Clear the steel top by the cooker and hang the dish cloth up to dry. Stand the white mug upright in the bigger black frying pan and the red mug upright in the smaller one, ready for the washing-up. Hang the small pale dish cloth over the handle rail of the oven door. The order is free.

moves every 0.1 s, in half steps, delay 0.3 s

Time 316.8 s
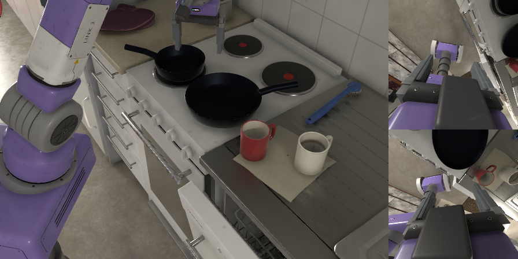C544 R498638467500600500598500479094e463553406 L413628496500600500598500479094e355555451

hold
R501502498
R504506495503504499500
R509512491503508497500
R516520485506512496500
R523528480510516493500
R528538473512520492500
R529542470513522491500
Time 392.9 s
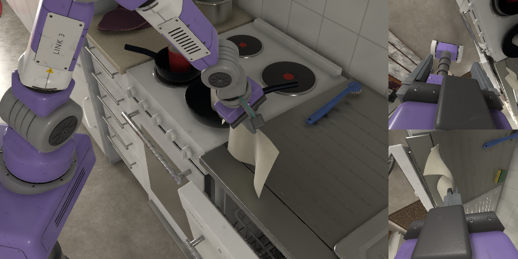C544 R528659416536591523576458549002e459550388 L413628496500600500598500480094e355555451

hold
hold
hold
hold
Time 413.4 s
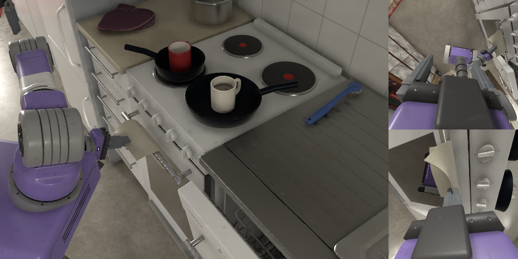C544 R438738487578538550532408521002e393641467 L356646511500600500598500480094e327566445

R498522499506500492500
R498522499506500492500
R500522500506500492500
R504522502506500492500
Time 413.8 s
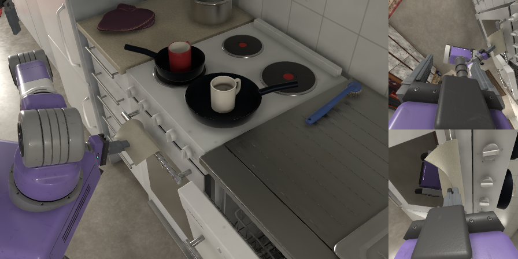C544 R437743487580531552526405517002e390649465 L356646511500600500598500480094e327566445

R505522503503500493500
R507520503503500493500
R509520504505498494500
R510518507504498495500
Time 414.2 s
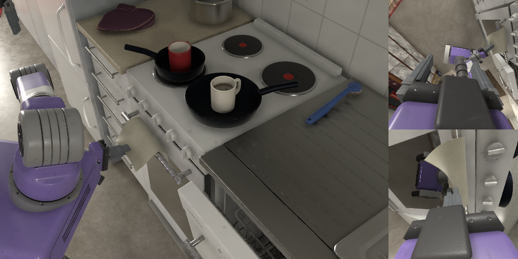C544 R437748487582524553520403513002e389658462 L356646511500600500598500480094e327566445

R509514509502500496500
R508510506502500496500
R505506503
hold
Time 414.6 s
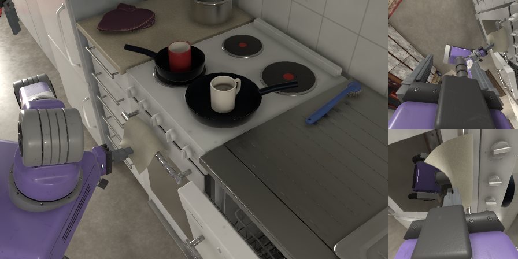C544 R439752488582519554516402510002e390665460 L356646511500600500598500480094e327566445

hold
hold
hold
hold
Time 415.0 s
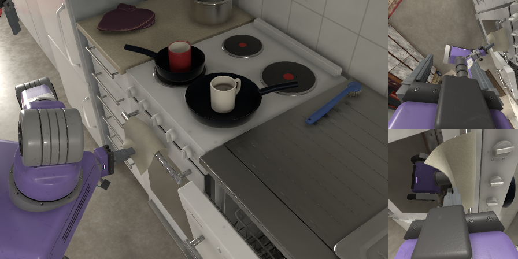C544 R440753489582517554514402510002e390668460 L356646511500600500598500480094e327566445

hold
hold
hold
hold
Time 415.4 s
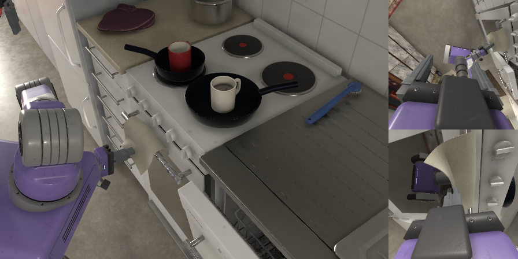C544 R440753489582517554514402510002e390668460 L356646511500600500598500480094e327566445

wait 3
R500498500
R502494501499500502500
R501490503
R501490503499500502500
R500490500499500502500
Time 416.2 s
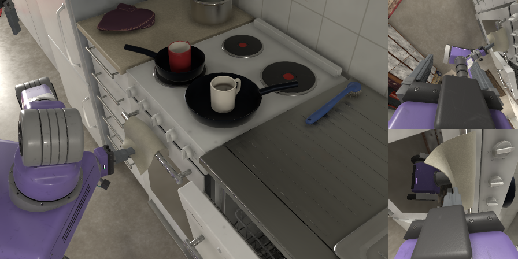C544 R440753489582517554514402510002e390668460 L356646511500600500598500480094e327566445

R502490501499500502500
R502492501497502501500
R502494501497502501500
R503496499499500502500
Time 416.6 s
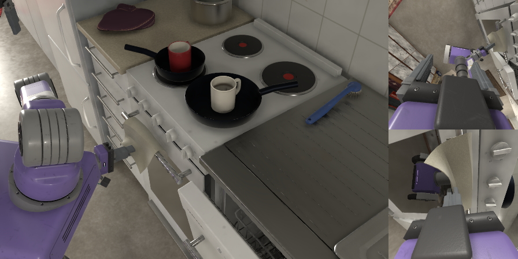C544 R441750489582519554516402510002e390664461 L356646511500600500598500480094e327566445

hold
hold
hold
hold
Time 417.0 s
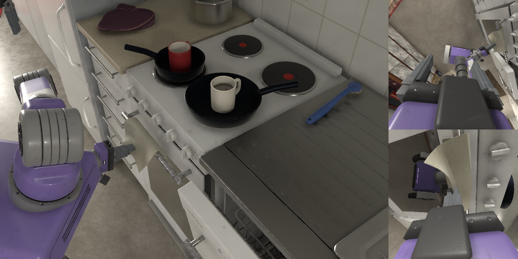C544 R441749489582521553517402512002e390662462 L356646511500600500598500480094e327566445

hold
hold
hold
hold
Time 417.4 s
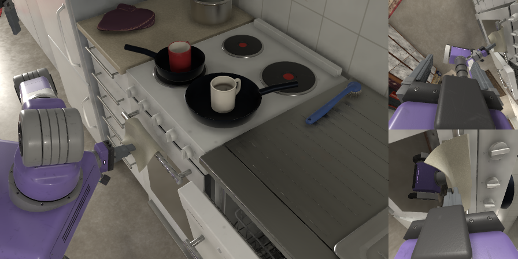C544 R441749489582521553517402511002e390662462 L356646511500600500598500480094e327566445

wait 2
R500500500500500500540
R500500500500500500540
R500500500500500500540
R500500500500500500540
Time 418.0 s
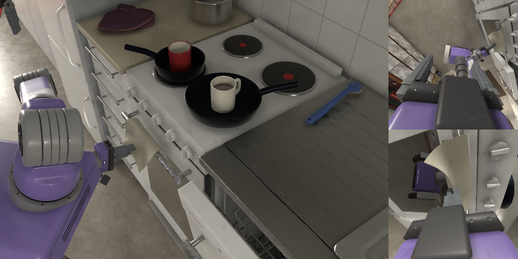C544 R441749489582521553517402511002e390662462 L356646511500600500598500480094e327566445

R500500500500500500540
R500500500500500500540
R500500500500500500540
R500500500500500500538
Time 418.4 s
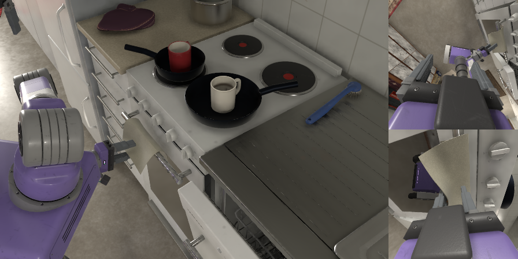C544 R441749489582521553517402512042e390662462 L356646511500600500598500480094e327566445

hold
hold
hold
hold
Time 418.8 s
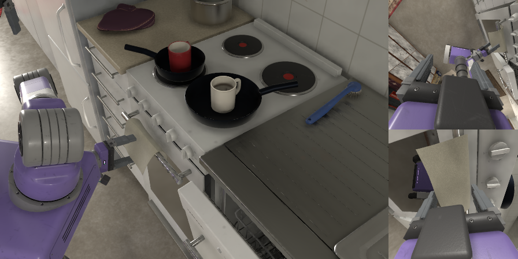C544 R441749489582521553517402512092e390662462 L356646511500600500598500480094e327566445

hold
hold
hold
hold
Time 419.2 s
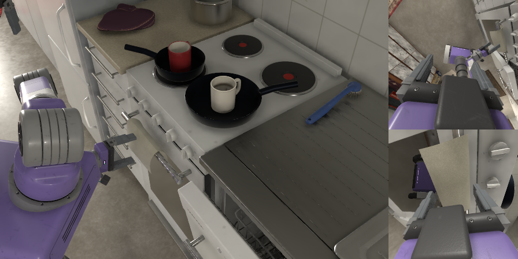C544 R441749489582521553517402512094e390662462 L356646511500600500598500480094e327566445

hold
hold
hold
hold
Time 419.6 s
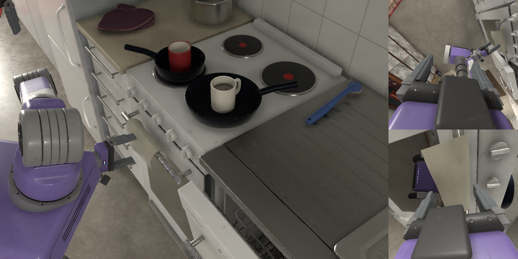C544 R441749489582521553517402512094e390662462 L356646511500600500598500480094e327566445

hold
R496500498
R493500497
R486500491
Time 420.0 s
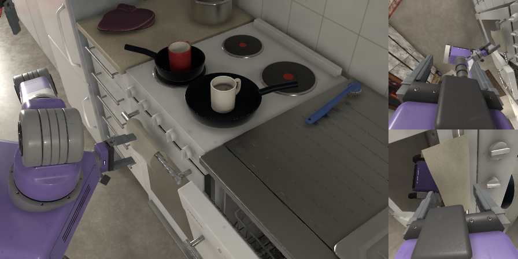C544 R441749489582521553517402512094e390662462 L356646511500600500598500480094e327566445

R482502487
R476502485
R474500484
R473498483
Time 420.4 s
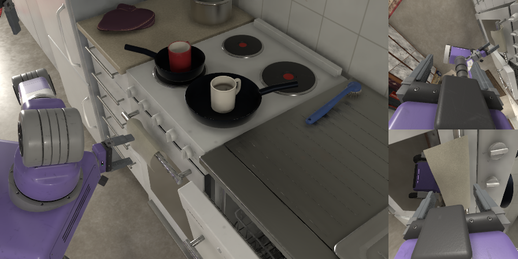C544 R439749488582521553517402512094e389662461 L356646511500600500598500480094e327566445

R473496483
R473494483499500502500
R474492484498500504500
R477490483496500505500
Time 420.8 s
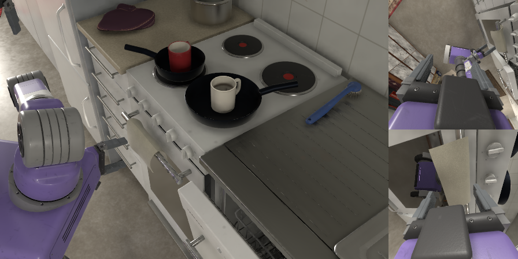C544 R433749484582521553517402511094e387662460 L356646511500600500598500480094e327566445

R477488483496500505500
R478488485
R481490489498500504500
R488494492498500504500
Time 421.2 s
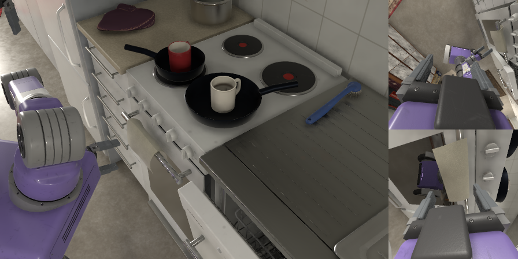C544 R428747481581524553520403514094e384659459 L356646511500600500598500480094e327566445

R493496497
hold
R500498500
hold
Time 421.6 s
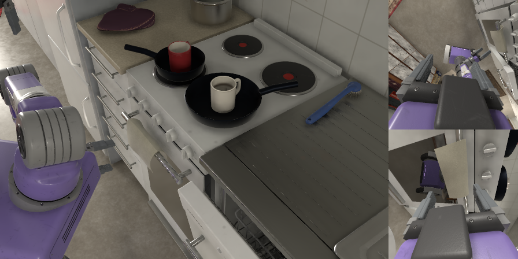C544 R424745478581527553523404515094e382656459 L356646511500600500598500480094e327566445

R500500500
hold
hold
hold
R500500500499500502500
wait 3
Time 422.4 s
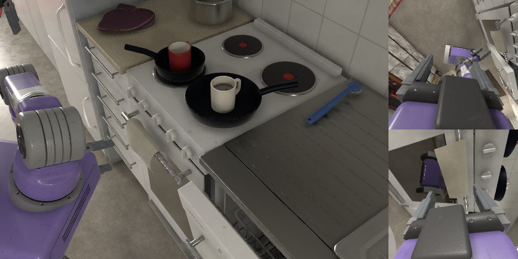C544 R424745478581527553523404515094e382655459 L356646511500600500598500480094e327566445

hold
hold
hold
hold
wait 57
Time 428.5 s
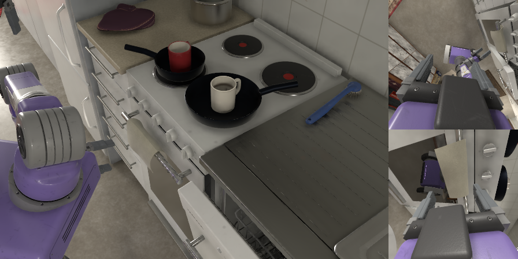C544 R424745478580528553523404515094e382655459 L356646511500600500598500480094e327566445

hold
hold
hold
hold
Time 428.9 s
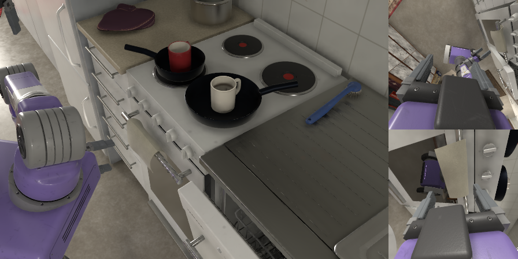C544 R424745478580528553523404515094e382655459 L356646511500600500598500480094e327566445

hold
hold
hold
hold
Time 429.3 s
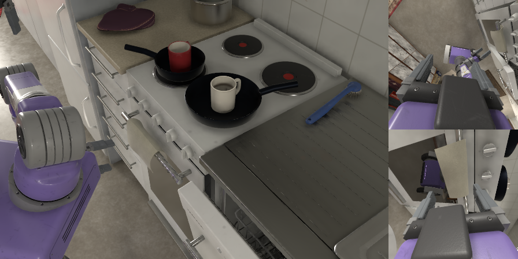C544 R424745478580528553523404515094e382655459 L356646511500600500598500480094e327566445

done
